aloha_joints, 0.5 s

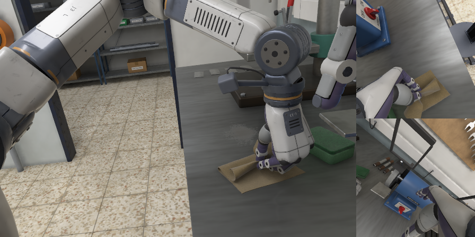R joints 118 16 -79 92 -99 99 -105, 521 16 274, 0 0 -100, 100 0 0, 96, tips 15 -12 123, 21 106 124, 4 106 125, -13 107 122, -28 104 102. L joints -50 139 39 100 118 -64 -31, 501 286 30, -19 53 -82, -29 77 57, 0, tips 14 -37 126, 21 -50 125, 3 -48 126, -13 -47 122, -28 -49 109. Torso joints 593. Camera 356 -173 355, -1 91 -42, 99 -4 -11
[-0.875, 2.418, 0.684, 1.738, 2.067, -1.121, -0.544, 0.00, 0.014, -0.037, 0.126, 0.021, -0.050, 0.125, 0.003, -0.048, 0.126, -0.013, -0.047, 0.122, -0.028, -0.049, 0.109, 2.053, 0.278, -1.376, 1.611, -1.723, 1.725, -1.834, 1.00, 0.015, -0.012, 0.123, 0.021, 0.106, 0.124, 0.004, 0.106, 0.125, -0.013, 0.107, 0.122, -0.028, 0.104, 0.102, 0.593]

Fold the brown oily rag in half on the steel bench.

[-0.824, 2.301, 0.698, 1.766, 2.092, -1.131, -0.624, 0.00, 0.016, -0.050, 0.122, 0.020, -0.043, 0.123, 0.004, -0.044, 0.124, -0.013, -0.047, 0.122, -0.028, -0.049, 0.109, 2.053, 0.278, -1.376, 1.611, -1.723, 1.725, -1.835, 1.00, 0.015, -0.012, 0.123, 0.021, 0.106, 0.124, 0.004, 0.106, 0.125, -0.013, 0.107, 0.122, -0.028, 0.104, 0.102, 0.593]
